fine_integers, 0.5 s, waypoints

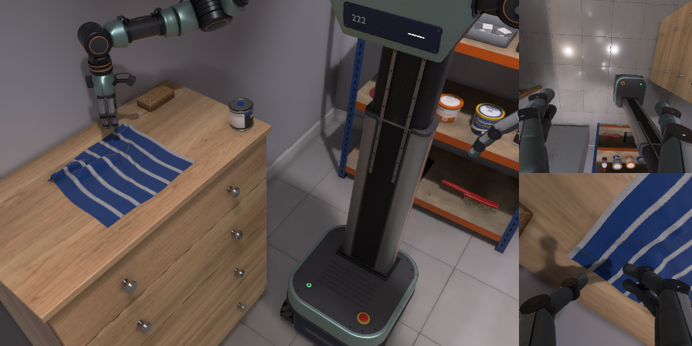R 468 -626 76, 4 -1 -100, 71 71 2, 45, tips 0 -32 146, 12 30 146, -12 30 147. L 412 361 376, 0 0 -100, 0 -100 0, 126, tips 0 75 145, 12 -74 147, -12 -74 147. Camera 1059 356 854, -58 -45 -68, -60 80 -1
46806,-62635,7649,11843,28669,98,4495,0,-3175,14572,1152,3040,14630,-1152,3021,14684,41215,36102,37644,-31412,3,41,12610,0,7515,14544,1152,-7410,14652,-1151,-7410,14652

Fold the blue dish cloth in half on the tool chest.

43925,-63934,4433,12593,28671,178,4555,0,-3265,14549,1151,3107,14678,-1151,2981,14654,41141,36072,37686,-31413,1,15,12610,0,7516,14543,1152,-7410,14652,-1151,-7410,14652
